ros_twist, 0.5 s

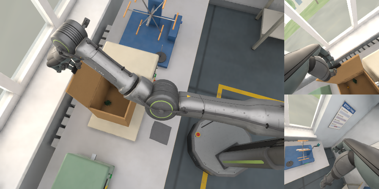R 711 19 879, 0 0 -100, 100 0 0, 114, tips 18 -13 147, 25 124 148, 5 125 149, -15 125 145, -33 123 122. L 668 826 498, -10 -10 -99, -70 -70 14, 13, tips 20 -41 147, 28 -72 149, 8 -72 148, -12 -50 68, -26 -49 61. Camera 220 757 1148, 30 -17 -94, -47 -88 1

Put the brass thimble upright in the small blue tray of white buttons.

right_twist: {linear: {x: 0.000, y: 0.000, z: 0.000}, angular: {x: 0.00, y: 0.00, z: 0.00}}
right_gripper: {position: 0.114}
right_thumb: {thumb_x: 0.000, thumb_y: 0.000, thumb_z: 0.000}
right_index: {index_x: 0.000, index_y: 0.000, index_z: 0.000}
right_middle: {middle_x: 0.000, middle_y: 0.000, middle_z: 0.000}
right_ring: {ring_x: 0.000, ring_y: 0.000, ring_z: 0.000}
right_little: {little_x: 0.000, little_y: 0.000, little_z: 0.000}
left_twist: {linear: {x: -0.007, y: -0.007, z: 0.057}, angular: {x: 0.00, y: 0.00, z: 0.00}}
left_gripper: {position: 0.030}
left_thumb: {thumb_x: -0.003, thumb_y: 0.008, thumb_z: 0.001}
left_index: {index_x: 0.000, index_y: -0.009, index_z: 0.001}
left_middle: {middle_x: -0.002, middle_y: -0.008, middle_z: 0.002}
left_ring: {ring_x: 0.000, ring_y: 0.001, ring_z: 0.012}
left_little: {little_x: 0.002, little_y: 0.005, little_z: 0.015}
